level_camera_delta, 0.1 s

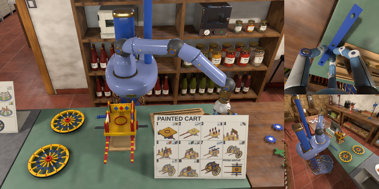R 423 895 931, 0 100 0, -100 0 4, 14, tips 0 -21 147, 9 9 144, -9 9 144. Base. Camera 937, -1 60 80, 100 2 0

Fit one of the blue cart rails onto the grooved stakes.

R493463497500500500486t500510496i497495497m503494497 B500500500
